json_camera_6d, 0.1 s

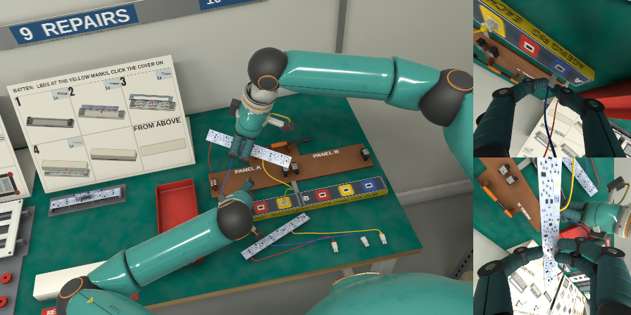R 9 -20 914, -20 56 81, -24 77 -59, 16, tips 0 -20 130, 12 15 131, -12 10 132. L -8 108 1019, -2 -3 100, -74 67 1, 25, tips 0 7 143, 12 -13 142, -12 -57 147. Base. Camera 910, -10 -64 -76
{"right": {"position": [0.009, -0.020, 0.914], "rotation": [0.950, 0.313, 0.014, -0.245, 0.769, -0.590], "gripper": 0.016, "thumb": [0.000, -0.020, 0.130], "index": [0.012, 0.015, 0.131], "middle": [-0.012, 0.010, 0.132]}, "left": {"position": [-0.008, 0.108, 1.019], "rotation": [0.674, 0.738, 0.032, -0.739, 0.674, 0.008], "gripper": 0.025, "thumb": [0.000, 0.007, 0.143], "index": [0.012, -0.013, 0.142], "middle": [-0.012, -0.057, 0.147]}, "base": [0.000, 0.000, 0.000]}

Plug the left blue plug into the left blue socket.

{"right": {"position": [0.009, -0.020, 0.914], "rotation": [0.950, 0.313, 0.015, -0.245, 0.769, -0.590], "gripper": 0.001, "thumb": [0.000, -0.014, 0.127], "index": [0.012, 0.010, 0.127], "middle": [-0.012, 0.006, 0.130]}, "left": {"position": [-0.008, 0.108, 1.019], "rotation": [0.674, 0.738, 0.032, -0.739, 0.674, 0.008], "gripper": 0.010, "thumb": [0.000, 0.000, 0.140], "index": [0.012, -0.004, 0.138], "middle": [-0.012, -0.057, 0.147]}, "base": [0.000, 0.000, 0.000]}
